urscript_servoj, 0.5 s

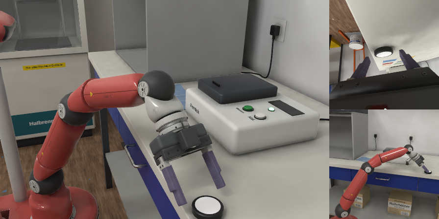R joints 48 26 -20 47 -2 64 -165, 367 -593 933, 16 -69 -71, 98 22 0, 83. Torso joints 192. Camera 134 -1031 1315, 31 86 -40, 94 -34 0
servoj([0.8431, 0.4613, -0.3436, 0.8202, -0.0299, 1.1176, -2.8798])
rq_move(63)
set_torso([0.192])

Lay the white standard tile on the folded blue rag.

servoj([0.8742, 0.5200, -0.3352, 0.7753, -0.0141, 1.0968, -2.8908])
rq_move(80)
